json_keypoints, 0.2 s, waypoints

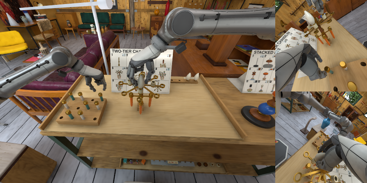R 496 5 1065, 0 -1 -100, -13 99 -1, 26, tips 15 29 134, 25 71 135, 6 72 135, -11 44 64. L 582 245 938, 0 0 -100, -26 97 0, 21, tips 14 -25 135, 16 -78 136, 7 -47 80, -11 -44 71. Base. Camera 139 4 1334, 74 3 -67, 4 -100 0
{"right": {"points": [496.1, 6.4, 1184.8, 498.5, -18.0, 1065.1, 492.7, 27.7, 1064.5], "thumb": [15.1, 29.4, 133.8], "index": [25.3, 71.4, 134.8], "middle": [6.0, 71.9, 135.1], "ring": [-10.7, 43.6, 64.5]}, "left": {"points": [581.5, 245.0, 1058.4, 576.3, 265.1, 938.4, 586.9, 225.2, 938.3], "thumb": [14.3, -24.7, 134.5], "index": [16.0, -77.6, 135.9], "middle": [6.9, -46.9, 80.0], "ring": [-10.7, -43.5, 70.9]}, "base": [0.0, 0.0, 0.000]}

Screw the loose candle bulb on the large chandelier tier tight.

{"right": {"points": [495.1, 5.4, 1184.4, 491.0, -10.0, 1064.4, 499.6, 20.1, 1064.3], "thumb": [16.1, 49.6, 127.7], "index": [24.2, 62.3, 132.2], "middle": [6.0, 60.8, 131.0], "ring": [-10.7, 44.7, 61.4]}, "left": {"points": [581.8, 245.4, 1058.0, 576.5, 265.5, 938.0, 587.1, 225.6, 938.0], "thumb": [14.0, -24.8, 134.5], "index": [15.8, -77.1, 135.9], "middle": [6.7, -47.0, 79.5], "ring": [-10.7, -43.7, 70.5]}, "base": [0.0, 0.1, 0.000]}
